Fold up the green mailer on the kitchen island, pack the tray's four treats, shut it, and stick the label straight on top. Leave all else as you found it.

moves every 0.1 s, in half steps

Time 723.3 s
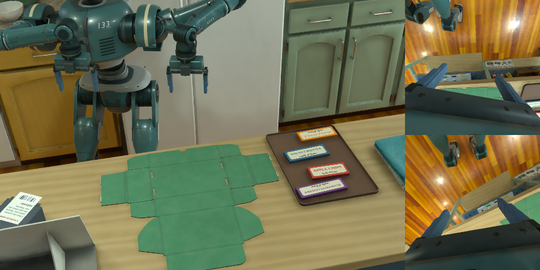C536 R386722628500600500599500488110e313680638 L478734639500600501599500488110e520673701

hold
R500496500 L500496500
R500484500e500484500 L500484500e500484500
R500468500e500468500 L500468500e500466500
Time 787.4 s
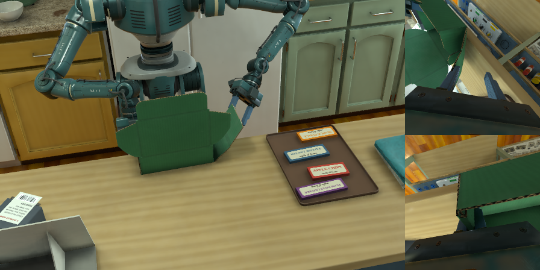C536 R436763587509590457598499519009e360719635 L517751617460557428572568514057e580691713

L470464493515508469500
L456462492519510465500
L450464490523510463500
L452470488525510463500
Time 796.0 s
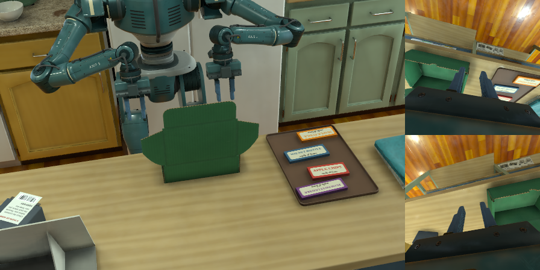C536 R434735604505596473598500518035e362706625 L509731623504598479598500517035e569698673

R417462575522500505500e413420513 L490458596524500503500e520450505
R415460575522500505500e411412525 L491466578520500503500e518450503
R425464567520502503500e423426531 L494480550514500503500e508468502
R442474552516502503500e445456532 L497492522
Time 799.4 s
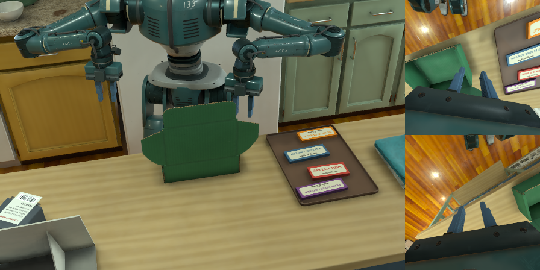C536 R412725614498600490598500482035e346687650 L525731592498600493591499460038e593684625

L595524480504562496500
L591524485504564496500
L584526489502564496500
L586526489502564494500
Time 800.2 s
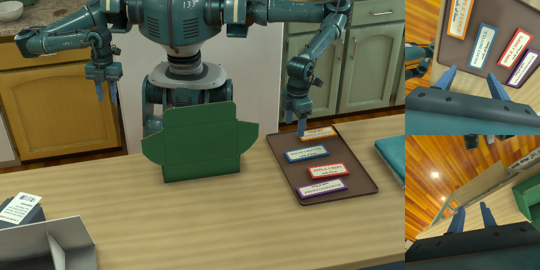C536 R412725614498600490598500482035e346687650 L565742586500600500529500404070e603671649

L562518488500516498500
L534510495
hold
hold
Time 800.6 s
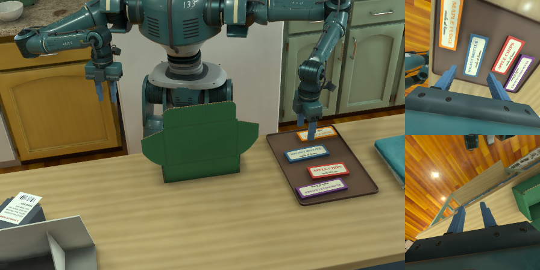C536 R411725614498600490598500482035e346687650 L571744585500600500525500403070e603670650

hold
L504534498
L508566498
L510582498
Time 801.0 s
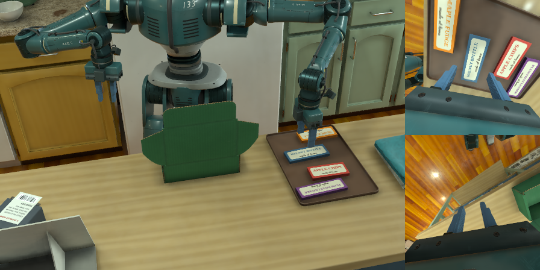C536 R411725614498600490598500482035e346687650 L572753585501600500525500403070e603671649

L510580500
L506568500
L502550500
L500526500
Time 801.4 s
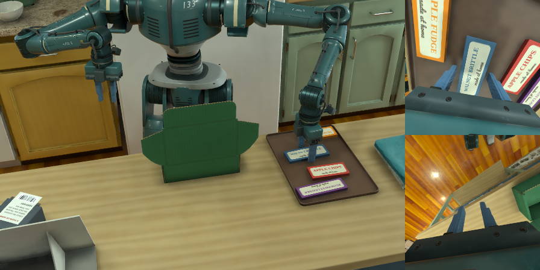C536 R411725614498600490598500482035e346687650 L574765584501600500525500403070e602676645

hold
L500500500
hold
L500500500500500500494
hold
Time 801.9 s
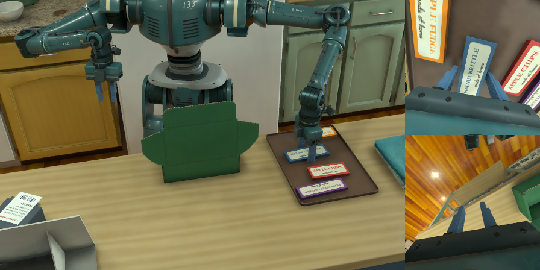C536 R411725614498600490598500482035e346687650 L574766585501600500525500403064e602676645

L500498500500500500494
hold
L500500500500500500494
hold
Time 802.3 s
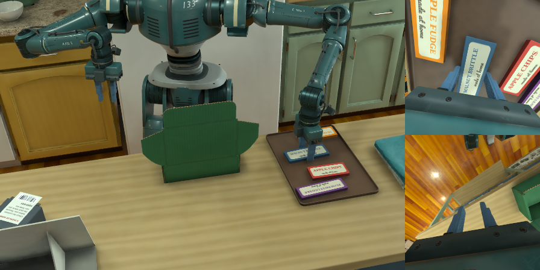C536 R411725614498600490598500482035e346687650 L574766585501600500525500403055e602676645

L500500500500500500494
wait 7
L500496500
L502474500
L502448498
L502422498
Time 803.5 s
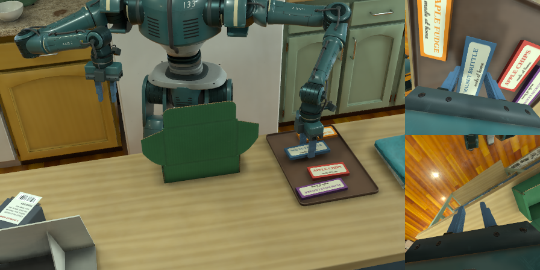C536 R411725614498600490598500482035e346687650 L574760584501600500525500403054e603674647

L500412498
L500424500
L500448500
L500474500
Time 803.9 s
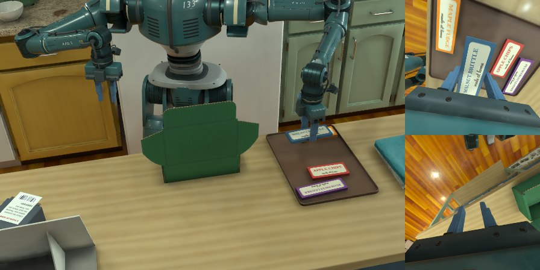C536 R411725614498600490598500482035e346687650 L574746584501600500525500403054e603669651

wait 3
L500500500
hold
L502500500
hold
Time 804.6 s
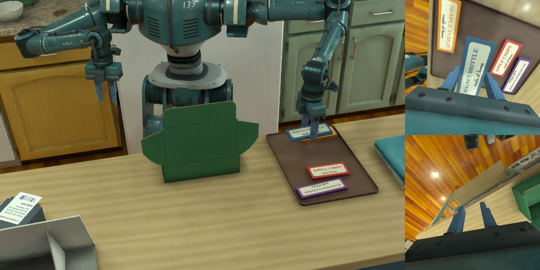C536 R411725614498600490598500482035e346687650 L574744584501600500525500403054e603669651

hold
hold
L468480505
L432458511
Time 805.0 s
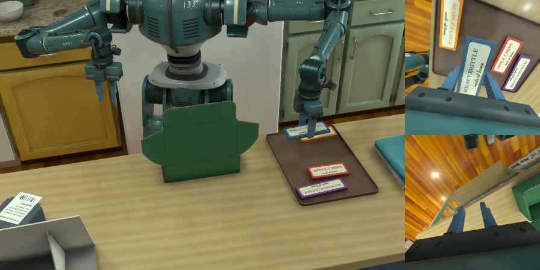C536 R412725614498600490598500482035e346687650 L570741585501600500525500403054e603669651

L406442510
L392436506500502500500
L378444507
L370458509502504500500e469542411
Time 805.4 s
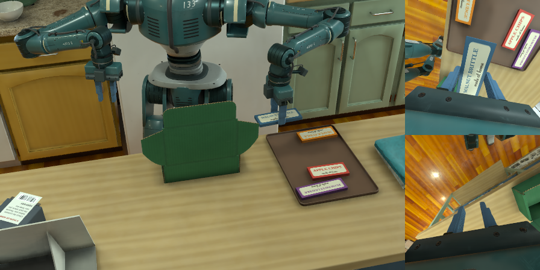C536 R412725614498600490598500482035e346687650 L546729587501600500524499403054e601676641

L364474505502506502500e450546394
L360488497500506502500e428550383
L360512493500506500500e414556387
L362526491500506500500e402548396
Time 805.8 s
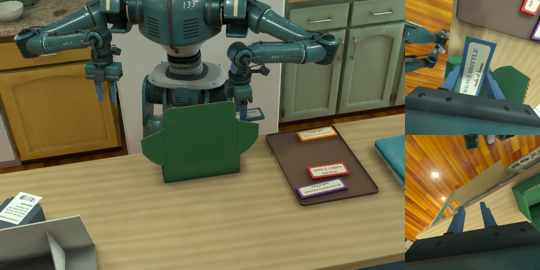C536 R411725614498600490598501482035e346687650 L516728586501600500519500402054e587686617

L364534487500506502500
L371538483500506502500
L383550481
L405564482
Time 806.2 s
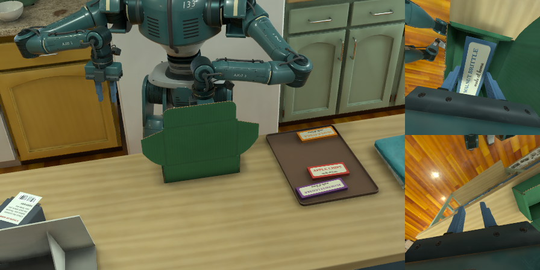C536 R411725614498600490598500482035e346687650 L492736582501600501516500401054e564695600

L444584488
L484600493
L504604498
L508598500
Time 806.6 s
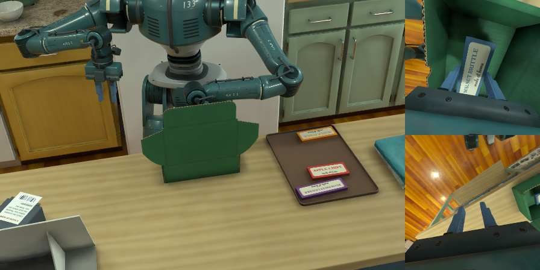C536 R412725614498600490598500482035e346687650 L485758581501600500516500401054e558704601

L504572502
L502546502
L500522502
hold
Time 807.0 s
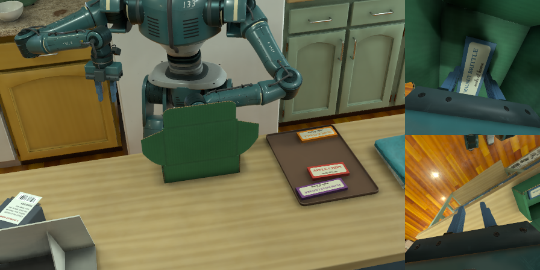C536 R412725614498600490598500482035e346687650 L485766581501600500516500401054e558708603

hold
L500508502500500500516
hold
hold
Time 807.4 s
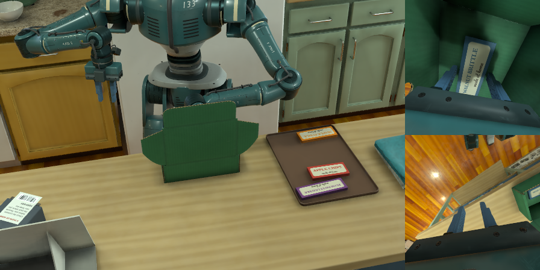C536 R411725614498600490598500482035e346687650 L485767581501600500516500401070e557708603

hold
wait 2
L502498502
L500466504
L498424502
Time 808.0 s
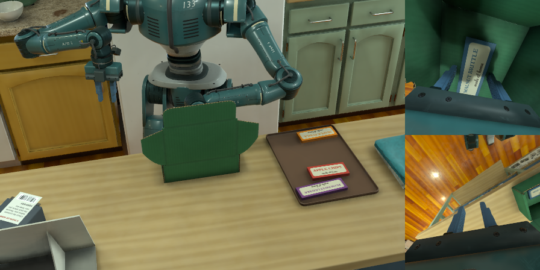C536 R411725614498600490598500482035e346687650 L485764581501600500516500401070e558707603

L502386504e505452478
L516370509e515442481
L555388514
L599422520
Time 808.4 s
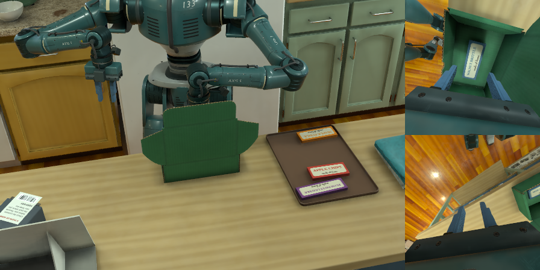C536 R411725614498600490598500482035e346687650 L490739583500600500516500401070e563697600

L627446521
L635458519
L636466513
L636472505
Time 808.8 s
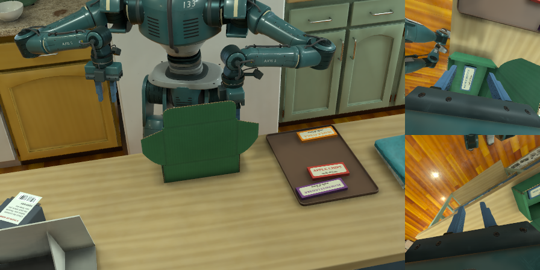C536 R411725614498600490598500482035e346687650 L518729587500600500516499401070e586687617

L638486493
L639502481
L637516467
L632528453
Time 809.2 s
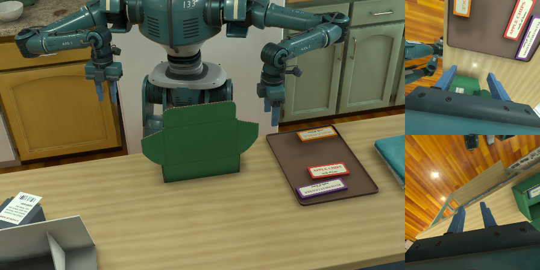C536 R411725614498600490598500482035e346687650 L547729584500600500516500401070e600677638

L622536441
L615540432
L609546426
L605548426
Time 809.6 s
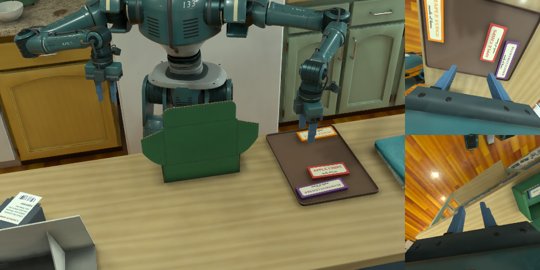C536 R411725614498600490598500482035e346687650 L573737570500600500516500401070e600677640

L584542437
L562530454
L531516475
L508504490
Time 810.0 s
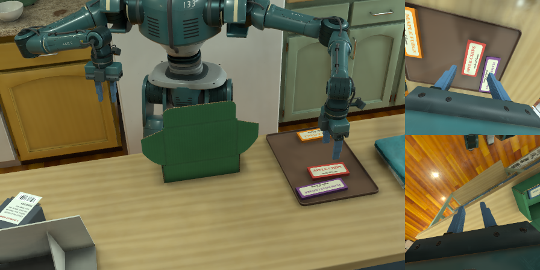C536 R411725614498600490598500482035e346687650 L587744561500600501516500401070e598681635

hold
hold
hold
hold
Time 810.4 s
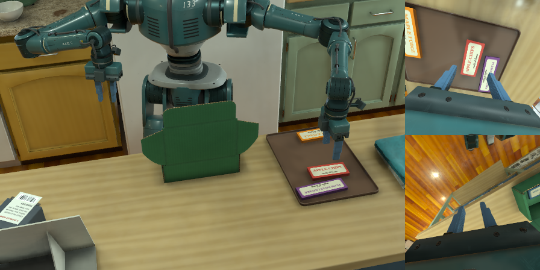C536 R411725614498600490598500482035e346687650 L587744560501600500516500401070e598681634

L494534502
L492568504e496510494
L492584504
L494578502
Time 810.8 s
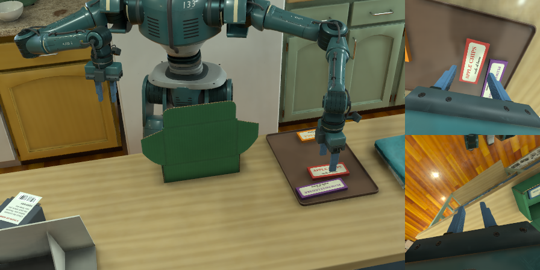C536 R411725614498600490598500482035e346687650 L585758561501600500516500401070e597683633

L496566502
L498550500
L498528500
hold
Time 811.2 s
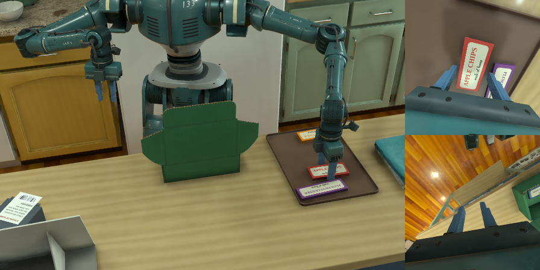C536 R411725615498599490598500482035e346687650 L585764560501600497516497401070e596686632

hold
hold
L498504508
L498490510
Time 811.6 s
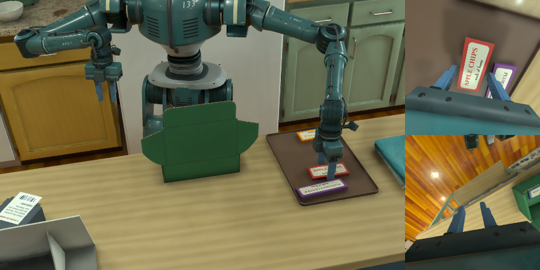C536 R411725614498600490598500482035e346687650 L585764561501600498516498401070e596686633

L496486508
hold
L498496504
L500502502
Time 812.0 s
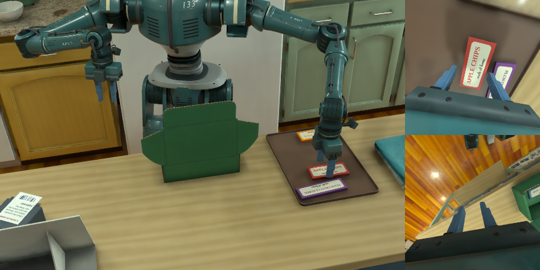C536 R411725614498600490598500482035e346687650 L584762562501600500516500401070e597685633

L502508502
L502514500
L500518500
L500520500
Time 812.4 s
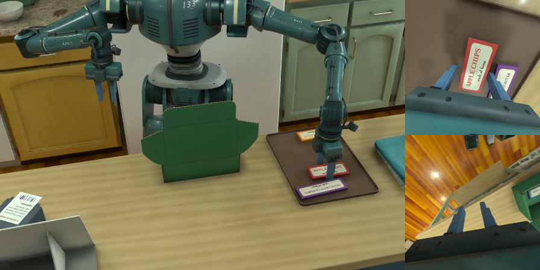C536 R411725614498600490598500482035e346687650 L584765562501600500516500401070e596686632

hold
L500504498
hold
L500500500
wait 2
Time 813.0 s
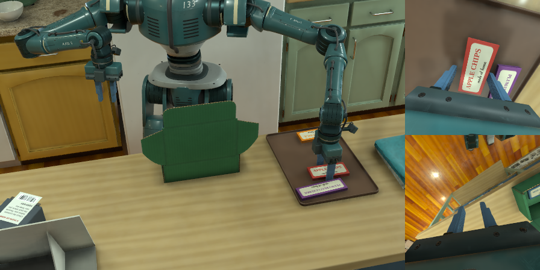C536 R411725614498600490598500482035e346687650 L584766562501600500516500401070e596687632

L500500500500500500494
hold
L500500500500500500494
hold
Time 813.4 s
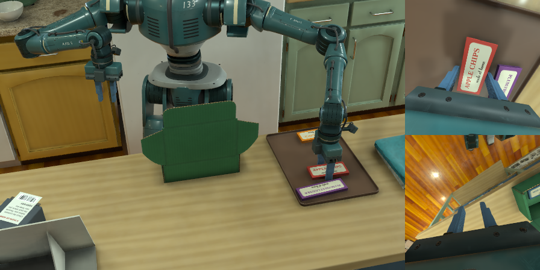C536 R411725614498600490598500482035e346687650 L584766562501600500516500401060e596687632

L500500500500500500494
hold
L500500500500500500494
hold
L500500500500500500494
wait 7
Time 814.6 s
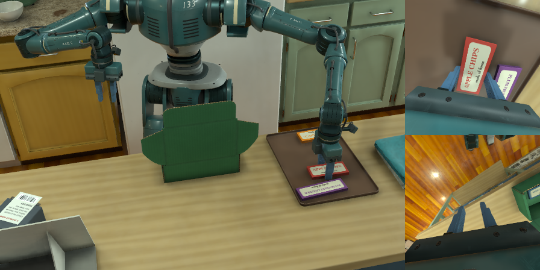C536 R411725614498600490598500482035e346687650 L584766562501600500516500401054e596687632

L500486500
L500462502
L500434504
L498416502
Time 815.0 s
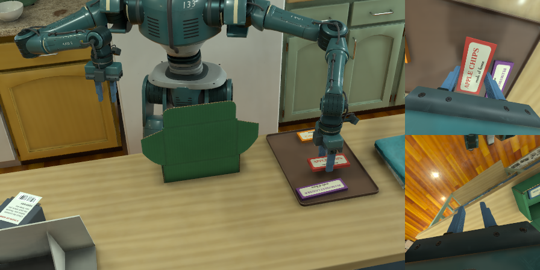C536 R411725614498600490598500482035e346687650 L584759562501600500516500401054e597684634

L498416500
L498432502
L498460502
L500482500
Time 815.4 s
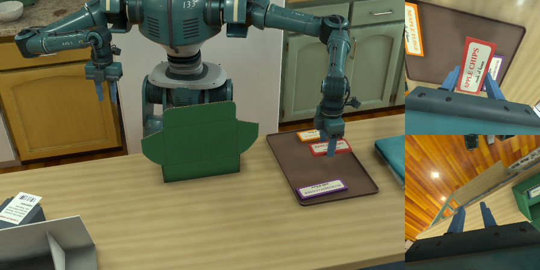C536 R411725614498600490598500482035e346687650 L584744563501600500516500401054e599680636

hold
hold
hold
L475492523
L448482548
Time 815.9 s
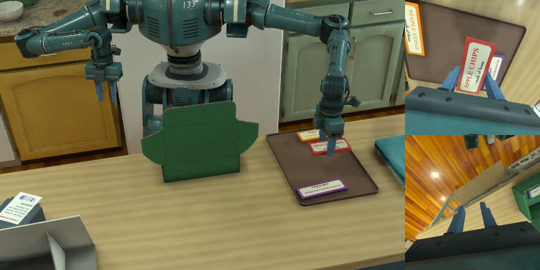C536 R412725614498600490598500482035e346687650 L582743564501600500516500401054e599679637

L429468565
L415456571
L399452570
L387454564
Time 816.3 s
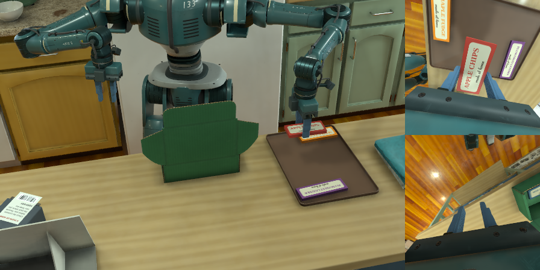C536 R411725614498600490598500482035e346687650 L567736577501600499516499401054e602674644

L382460551
L378470541
L371482527e463538419
L363494515e442546396
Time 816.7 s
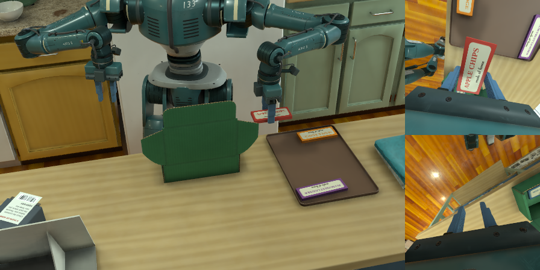C536 R412725614498600490598500482035e346687650 L538728587501600500516500401054e597680633

L362506501e426552389
L362518493
L366526485
L375532479
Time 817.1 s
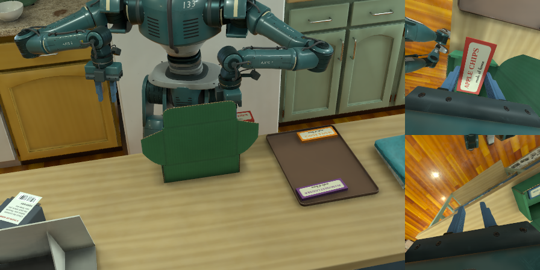C536 R411725614498600490598501482035e346687650 L509731586501600500516500401054e579691610

L381544477
L391558480
L423576485
L460588488
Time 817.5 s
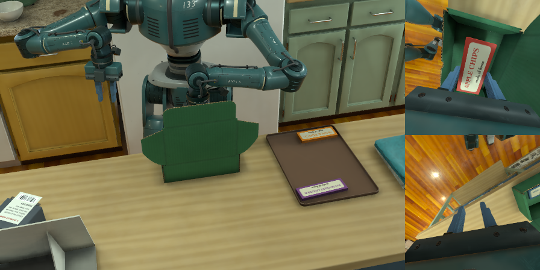C536 R411725614498600490598500482035e346687650 L486744582501600501516500401054e558700599

L488592496
L500590502
L504570502
L504546502
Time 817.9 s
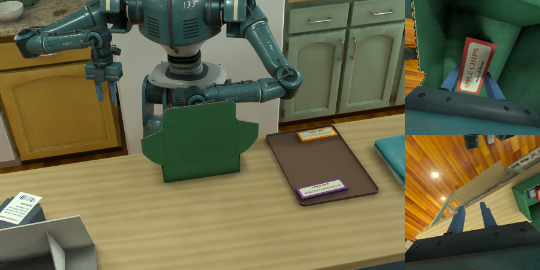C536 R411725614498600490598500482035e346687650 L485762581501600500516500401054e557707602

L502520502
L500506500
hold
hold
L500502500500500500514
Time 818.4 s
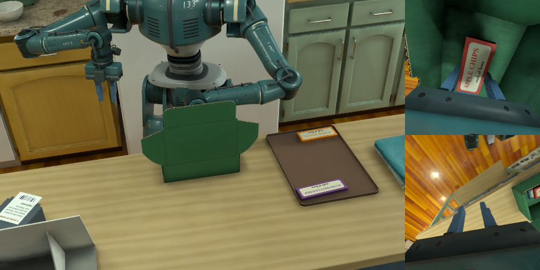C536 R411725614498600490598500482035e346687650 L485764581501600500516500401054e557708603

L500502500500500500508
hold
hold
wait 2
L502482500e502486494
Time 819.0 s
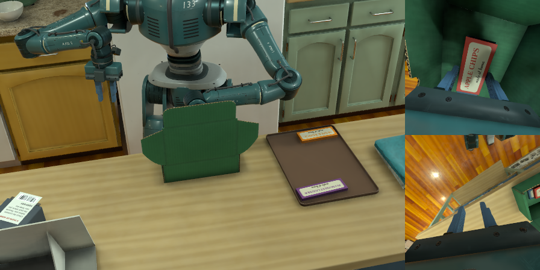C536 R411725614498600490598500482035e346687650 L485764582501600500516500401062e557708603

L500450502
L502416502
L508392500
L536392503
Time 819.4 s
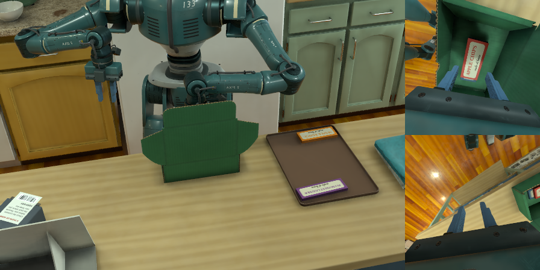C536 R411725614498600490598500482035e346687650 L486748582501600500516500401062e559701600

L576412511
L609436516
L623452519
L623460517502498500500
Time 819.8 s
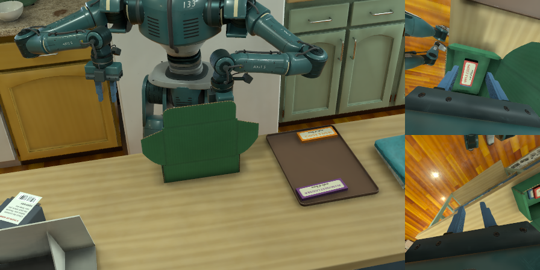C536 R412725614498600490598500482035e346687650 L506732585500600499516499401062e576692608

L622464511
L622470501500496498500
L625478489500494498500
L623492469502492500500
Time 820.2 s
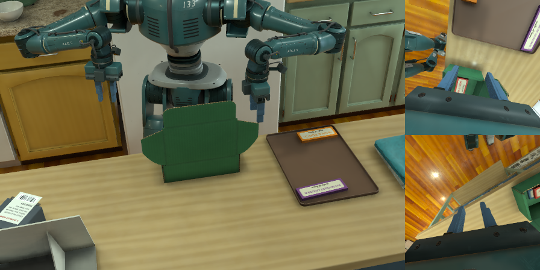C536 R411725614498600490598500482035e346687650 L536725585500600500520500402062e594682627

L614510446502492500500
L603524428500494498500
L591536417498496498500
L584542407498496498500
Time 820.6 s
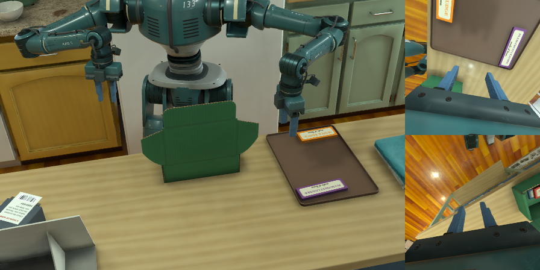C536 R411725614498600490598500482035e346687650 L555730571500600500524500403062e598680634

L578542405500496498500e478518459
L572542403
L570542405
L561540416
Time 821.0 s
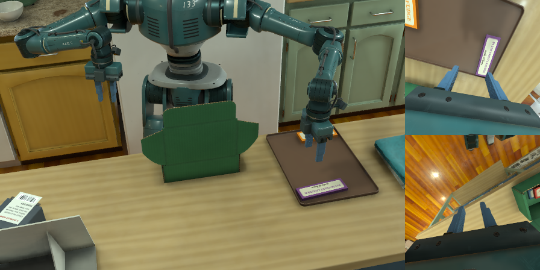C536 R411725614498600490598500482035e346687650 L572739552500600501525501403062e592684624

L545532436
L526520459
L509508482
hold
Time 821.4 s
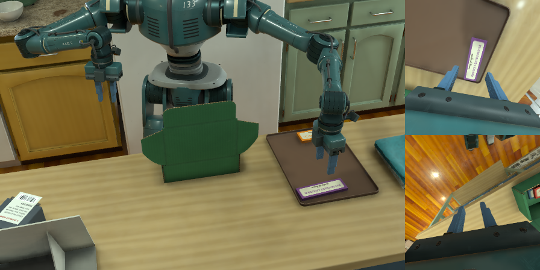C536 R411725614498600490598500482035e346687650 L579743542501600501525501403062e586687617

hold
hold
hold
L498534496500498500500
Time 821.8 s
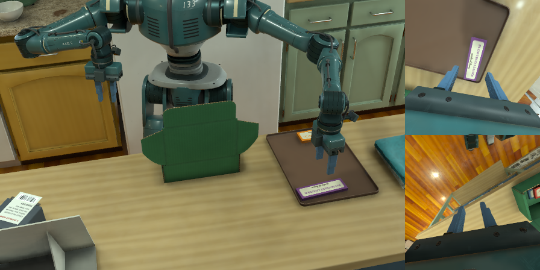C536 R411725614498600490598500482035e346687650 L578744542501600500526500403062e586687617

L498570494
L500586496500498500500
L502582498
L500568498
